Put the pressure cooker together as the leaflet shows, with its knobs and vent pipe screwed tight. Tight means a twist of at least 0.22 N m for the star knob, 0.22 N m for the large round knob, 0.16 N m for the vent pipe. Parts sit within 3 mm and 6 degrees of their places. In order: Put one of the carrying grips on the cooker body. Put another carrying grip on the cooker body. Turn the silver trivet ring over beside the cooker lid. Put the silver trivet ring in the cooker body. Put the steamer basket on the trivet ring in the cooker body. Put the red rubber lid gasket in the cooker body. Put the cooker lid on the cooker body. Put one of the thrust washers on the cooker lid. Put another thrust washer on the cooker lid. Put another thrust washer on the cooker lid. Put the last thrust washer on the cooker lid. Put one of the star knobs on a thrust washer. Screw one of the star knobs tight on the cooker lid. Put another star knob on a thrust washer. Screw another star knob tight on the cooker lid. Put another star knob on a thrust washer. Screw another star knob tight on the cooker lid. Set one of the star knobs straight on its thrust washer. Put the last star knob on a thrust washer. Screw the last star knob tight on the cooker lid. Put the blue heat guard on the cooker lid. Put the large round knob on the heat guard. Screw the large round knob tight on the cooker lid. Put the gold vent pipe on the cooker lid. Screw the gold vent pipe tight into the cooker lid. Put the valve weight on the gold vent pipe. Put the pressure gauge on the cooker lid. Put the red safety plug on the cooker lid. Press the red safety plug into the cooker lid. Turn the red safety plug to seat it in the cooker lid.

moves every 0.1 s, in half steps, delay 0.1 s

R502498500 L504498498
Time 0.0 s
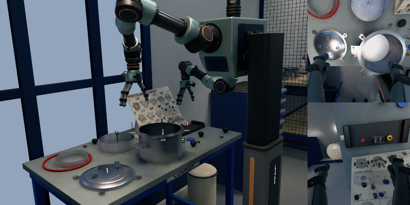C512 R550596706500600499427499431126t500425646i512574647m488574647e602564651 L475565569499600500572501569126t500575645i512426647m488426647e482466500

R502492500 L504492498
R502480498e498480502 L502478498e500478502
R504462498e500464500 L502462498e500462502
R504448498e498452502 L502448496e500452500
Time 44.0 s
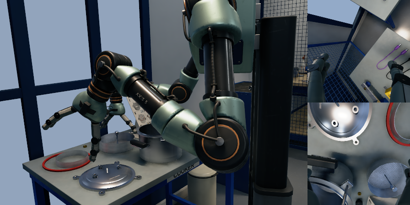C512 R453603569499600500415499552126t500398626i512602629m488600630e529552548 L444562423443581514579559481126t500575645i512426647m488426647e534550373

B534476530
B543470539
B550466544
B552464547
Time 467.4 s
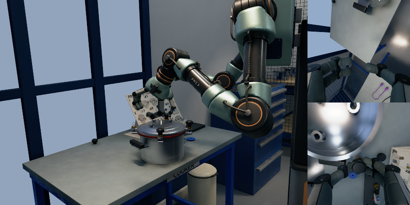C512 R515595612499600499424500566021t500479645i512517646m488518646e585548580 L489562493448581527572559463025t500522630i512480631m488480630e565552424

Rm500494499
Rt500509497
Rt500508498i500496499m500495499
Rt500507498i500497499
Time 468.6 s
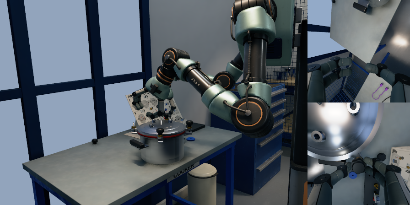C512 R514594612499600499425500566026t500477646i512519646m488521647e585548580 L489562493448581527572559463025t500522630i512480631m488480630e565552424

Rt500495500m500506500
Rt500499500
hold
hold
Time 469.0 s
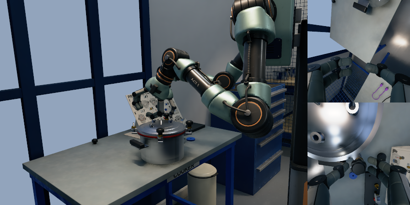C512 R514595612499600500426499567041t500470646i512528646m488528647e585548580 L489562493448581527572559463025t500522630i512480631m488480630e565552424

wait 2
R502496500
R502486500
R504474502
R511458509
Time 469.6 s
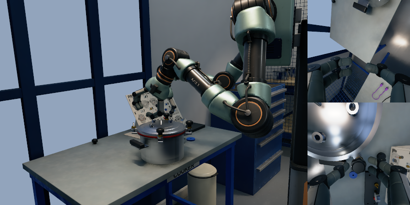C512 R514593612499600500426499567040t500470646i512528646m488528647e585548580 L489562493448581527572559463025t500522630i512480631m488480630e565552424

R522446520502498500500
R542448542508490503500
R563454562513482507500
R576464575513470509500
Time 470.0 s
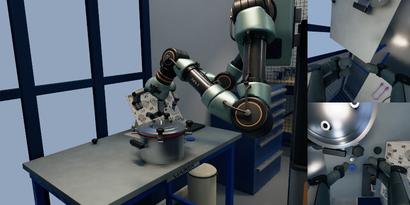C512 R520583618497600503423495563040t500470646i512528646m488528647e587548582 L489562493448581527572559463025t500522630i512480631m488480630e565552424

R577472579509462509500
R577476581506456505500
R575474583502450498500
R573474583496448496500
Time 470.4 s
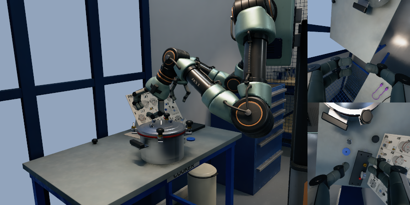C512 R536577635490599508408488538040t500470646i512528646m488528647e603552596 L489562493448581527572559463025t500522630i512480631m488480630e565551424

R573474583493446493500
R573476579495448490500
R573474577499452488500
R571474579497456490500
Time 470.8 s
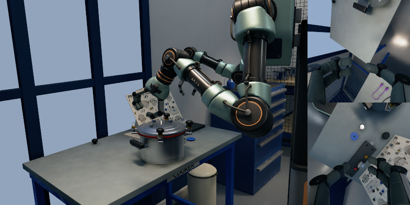C512 R551572653494600502400494501040t500470646i512528646m488528647e619544617 L489562493448581527572559463025t500522630i512480631m488480630e565552424

R567474576495462491500
R560476568497472494500
R549478555500482498500
R537484539500490500500
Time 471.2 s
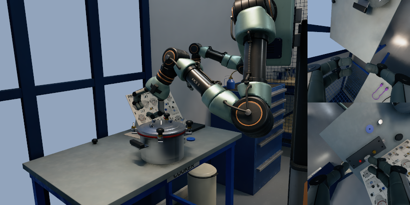C512 R564567669500600498403499476040t500470646i512528646m488528647e629533629 L489562493448581527572559463025t500522630i512480631m488480630e565551424

R526490526500496500500
R513494511
hold
R502498498
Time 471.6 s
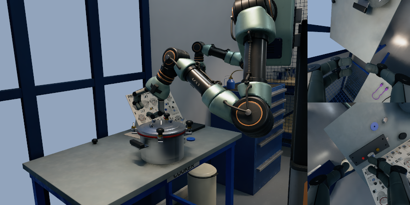C512 R568566674500600498404499473040t500470646i512528646m488528647e633528633 L489562493448581527572559463025t500522630i512480631m488480630e565552424

hold
hold
hold
R502496496
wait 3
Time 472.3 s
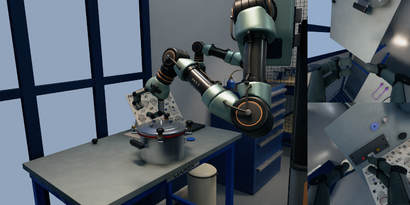C512 R568566674500600498404499473040t500470646i512528646m488528647e634528633 L489562493448581527572559463025t500522630i512480631m488480630e565552424

B502500502
B509501507
B518503515
B528505523
B538507531
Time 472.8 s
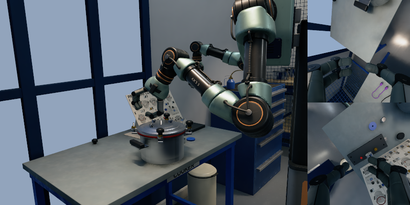C512 R563565674499600498404499471040t500470646i512528646m488528647e627528635 L487561491447581526573559465025t500522630i512480631m488480630e564552425

B546508537
R492500497 B552510544
B558511548
B561512551
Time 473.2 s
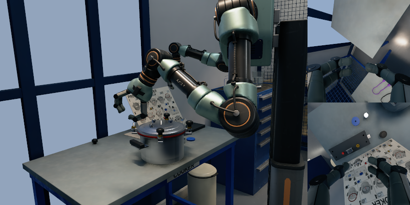C512 R526566672500600498408499461040t500470646i512528646m488528647e596528640 L471562483445581520576559473025t500522630i512480631m488480630e555552424

B563513553
B564513554
B565513555
B562513552
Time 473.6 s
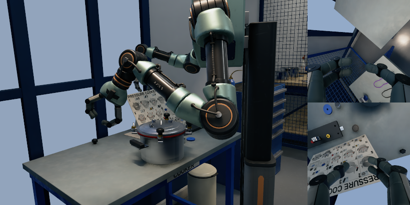C512 R475566662500600498415499448040t500470646i512528646m488528647e549528641 L450562467443581511580559485025t500522630i512480631m488480630e542552421

B558512548
B554510545
B546508539
B540507534
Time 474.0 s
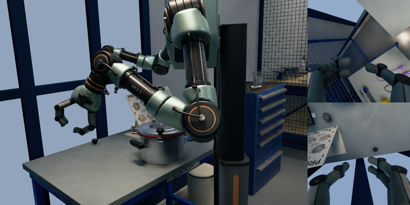C512 R430566645501600498423500436040t500470646i512528646m488528647e507527636 L432562448442581503581558496025t500522630i512480631m488480630e531551417

B532506527
B522504518
B511502510
hold
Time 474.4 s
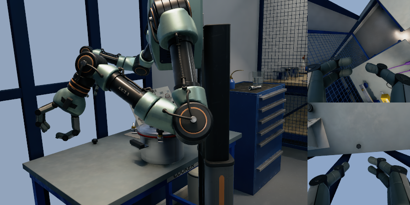C512 R405566633501600499429500430040t500470646i512528646m488528647e483527630 L424562437442581498581558503025t500522630i512480631m488480630e525551414

hold
hold
hold
hold
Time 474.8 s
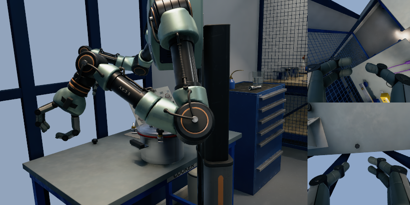C512 R405565633500600498429499429040t500470646i512528646m488528647e482527630 L425561437441581498581559503025t500522630i512480631m488480630e525551414

hold
hold
hold
hold
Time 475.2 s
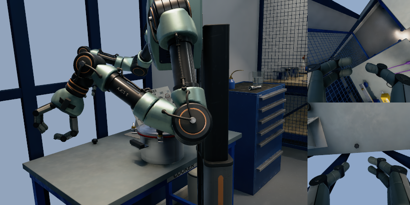C512 R404566632501600498429499429040t500470646i512528646m488528647e481528629 L424562436442581498581558504025t500522630i512480631m488480630e524552414

hold
R502516498t500496500i500504500m500504500
R498538496t500495500i500505500m500505500
R499566492t500496500
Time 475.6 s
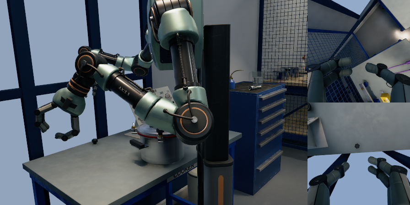C512 R405567633500600498429499429042t500470646i512529646m488529647e481528629 L425562437441581498581559504025t500522630i512480631m488480630e524552414

R503584490
R505598492500498500500
R507600493
R505600490
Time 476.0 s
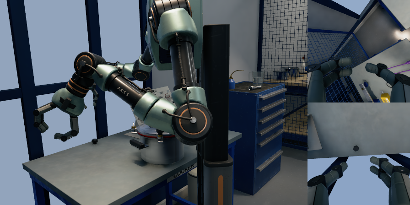C512 R404584631501600498429499429049t500466646i512533646m488533647e483535624 L424562436442581498581559504025t500522630i512480631m488480630e524552414

R501600488502498502500
R501598486
R501594486
R503582490
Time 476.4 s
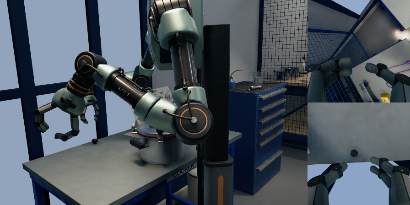C512 R405605629501600498430499428049t500466646i512533646m488533647e483542615 L424562436442581498581559504025t500522630i512480631m488480630e524552414

R505566494
R504548498
R502530500
R500514500
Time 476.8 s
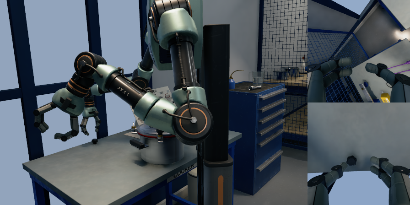C512 R405621628501600499430499428049t500466646i512533646m488533647e481545610 L424562436441581498581559504025t500522630i512480631m488480630e524552414

R500502498500498500500
R502498498
hold
R504500502
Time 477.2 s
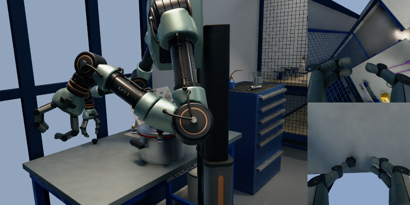C512 R405623628501600499431499428049t500466646i512533646m488533647e480545609 L424562436442581498581559504025t500522630i512480631m488480630e524552414

R505510516
R505524531
R507540535
R507550531
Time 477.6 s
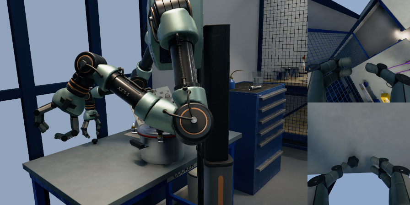C512 R405625631501600498431499428049t500466646i512533646m488533647e479544609 L424562436441581498581559504025t500522630i512480631m488480630e524552414

R506546519
R503532508
R502514500
hold
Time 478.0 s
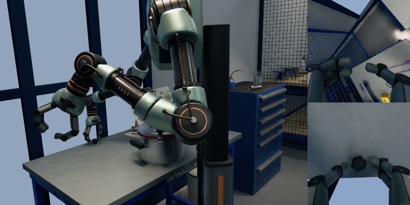C512 R406635636501600498431499428049t500466646i512533646m488533647e473542607 L424562437442581498581559504025t500522630i512480631m488480630e524552414

hold
hold
Rt500504500i500496500m500496500
Rt500512500i500488500m500488500
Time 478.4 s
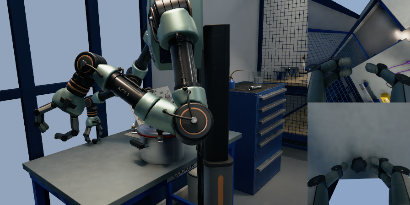C512 R406635635501600499431499428049t500466646i512533646m488533647e472542607 L424562436441581498581559504025t500522630i512480631m488480630e524552414

Rt500512500m500488500
Rt500512500i500488500m500488500
Rt500503499i500499500m500499500
Rt500507497i500496498m500497498
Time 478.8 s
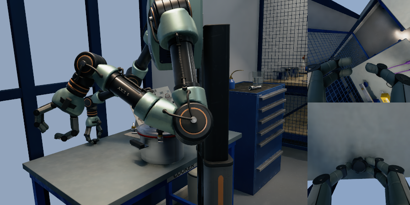C512 R406636635501600499431499428029t500476646i512523647m488521647e472542607 L424562436442581498581559504025t500522630i512480631m488480630e524552414

Rt500512495i500491497m500494497
Rt500513495i500489496m500491497
R502494498t500514495i500487496m500490497
R502484498t500510497i500489497m500492498
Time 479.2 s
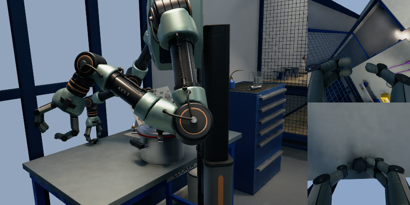C512 R406636635501600499431499428027t500478645i512524646m488521646e472542607 L424562436441581498581559504025t500522630i512480631m488480630e524552414

R504472498
R511456489500494500500
R522444474500482500500i500490497m500493498
R538438457500458500500t500511496m500492498
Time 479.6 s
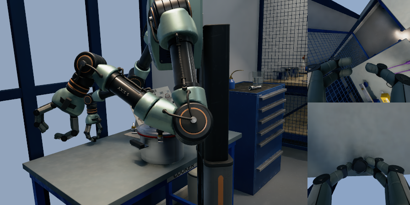C512 R407630634501600499432500427027t500478645i512523646m488521646e477544609 L424562436442581498581559504025t500522630i512480631m488480630e524552414

R551440444500436500500t500514495i500488496m500491497
R554442441500418500500t500515495i500487496m500489497
R552440436498402500500
R550442440498394498500
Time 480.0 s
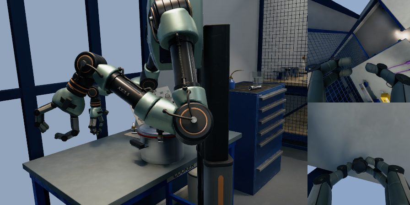C512 R415618624501600500468500405026t500478645i512523646m488521646e494546614 L424562436441581498581559504025t500522630i512480631m488480630e524552414

R547446444498392498500
R547448446498390500500
R545448448498390500500
R543448450500392500500
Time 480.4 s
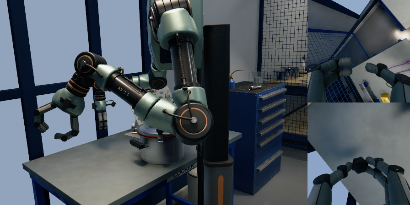C512 R424607611501600500544500410026t500478645i512523646m488521646e505545619 L424562436442581498581559504025t500522630i512480631m488480630e524552414

R541446447500394498500
R543440444500396498500
R548436438500400498500
R552442440500416500500
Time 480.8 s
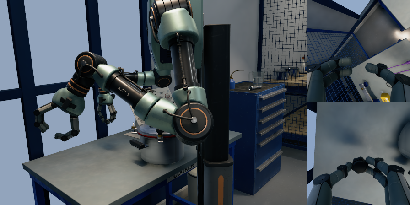C512 R433595599501600501594500466026t500478645i512523646m488521646e510543621 L424562436441581498581559504025t500522630i512480631m488480630e524552414

R549452448498440500500
R542462460498462498500
R529472470498482498500m500490497
R516484483500494500500t500513496i500488497m500491498
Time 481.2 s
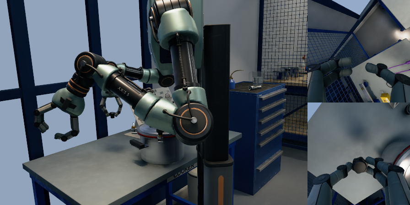C512 R443585588500600502599500513026t500478645i512523646m488521646e515543621 L424562436441581498581559504025t500522630i512480631m488480630e524552414

Rt500510497i500490497m500493498
R504498498
hold
hold
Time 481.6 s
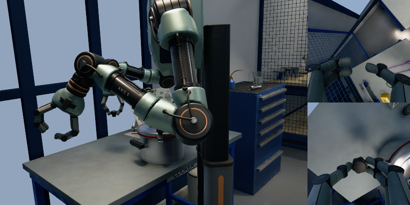C512 R445583586500600502599500516027t500478645i512523646m488521646e515544619 L424562436442581498581559504025t500522630i512480631m488480630e524552414

R502498500 B497505497
B489516489
R504496496500500500500 B479529479
B472539472
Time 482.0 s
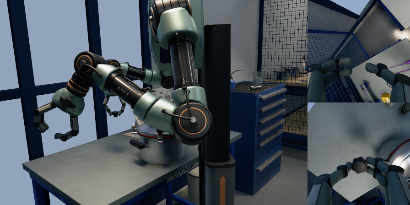C512 R448584585501600501599499514027t500478645i512523646m488521646e518544617 L424562436442581498581558502025t500522630i512480631m488480630e525552412

B470542471
R509494491 B472538473
B479528480
B489515489
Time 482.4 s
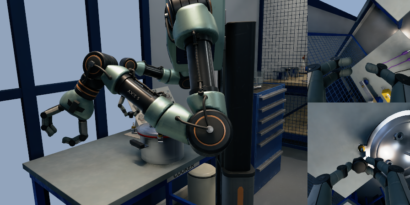C512 R470582572500600502600500506027t500478645i512523646m488521646e540544602 L434562425441581504581559496025t500522630i512480631m488480630e530551396

hold
hold
hold
hold
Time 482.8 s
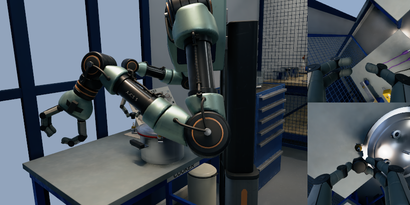C512 R470583574501600501600499505027t500478645i512523646m488521646e544544599 L432562427442581504581558494025t500522630i512480631m488480630e530552394

hold
hold
hold
hold
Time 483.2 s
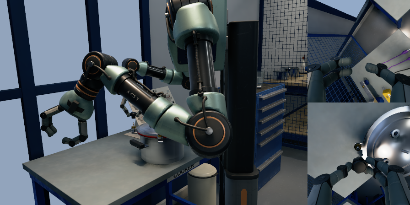C512 R471582572500600502600500505027t500478645i512523646m488521646e544544599 L434562426441581504581559495025t500522630i512480631m488480630e530552393

hold
hold
R508500499500496500500
R514500495500492500500
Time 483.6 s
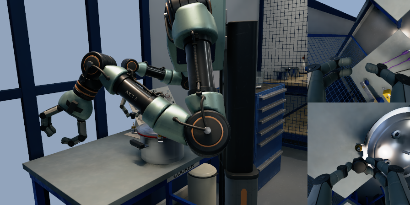C512 R470583573501600501600499505027t500478645i512523646m488521646e544544598 L433562427442581504581558494025t500522630i512480631m488480630e530552393

R514504495
R508508499
R502508502
hold
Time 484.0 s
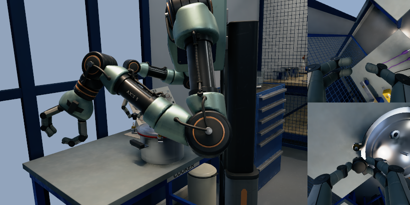C512 R472584572501600501600499509027t500478645i512523646m488521646e546543599 L433562426442581504581559495025t500522630i512480631m488480630e530552393

hold
hold
R497502514500508500500
R491508529500514500500
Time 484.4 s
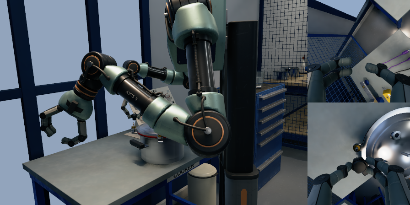C512 R472585573501600501600499508027t500478645i512523646m488521646e546544598 L433562426442581504581559495025t500522630i512480631m488480630e530552393

R491512533500514500500
R496516526500510502500
R499514512
R500508502
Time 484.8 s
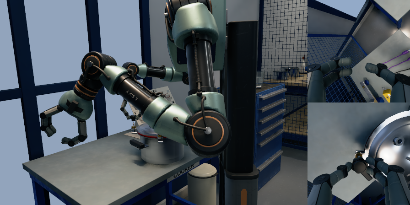C512 R470588579501600501600499499027t500478645i512523646m488521646e545538605 L433562427442581504581559494025t500522630i512480631m488480630e530552393

R502506496
R502508496
R502512498
R502512500
